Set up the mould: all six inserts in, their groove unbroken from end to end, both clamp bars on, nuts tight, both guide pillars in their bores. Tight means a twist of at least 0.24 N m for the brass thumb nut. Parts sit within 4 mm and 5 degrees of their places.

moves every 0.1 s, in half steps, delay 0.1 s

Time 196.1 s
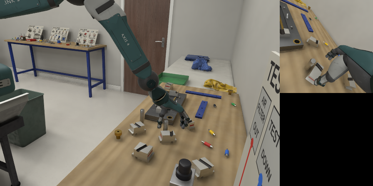C521 R535602426498600508599501513083t515498624i521596625m504596625e456479402

R496542501
R500536500
R502524501
R501512502
hold
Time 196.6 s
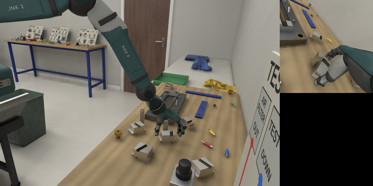C521 R534611427498600509599501512083t515498624i521596625m504596625e458486403

hold
R496500501t500501500
R493498504t500508501i500495501m500497500
R491498505502500499500t500504500i500495500m500495500
R491498505t500510501i500493501m500496500
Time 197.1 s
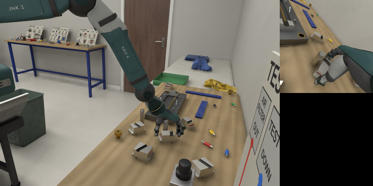C521 R533611427499600510599500512077t515502625i521593626m504595625e458486403

Rt501522499i500486500m500492500
Rt500504500i500498500m500498500
Rt500509499i500493500m500494500
Rt501516497i500488499m500493499
Rt502533491i500475495m500484497
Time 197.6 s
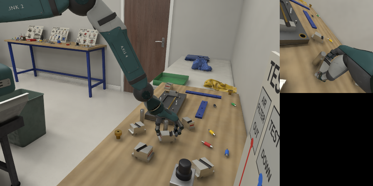C521 R532611428499599510599500512055t515515625i521584626m504587625e458486403

Rm500487498
Rt503533490i499473494m500484498
Rt503534490
Ri499475495m500486498
hold
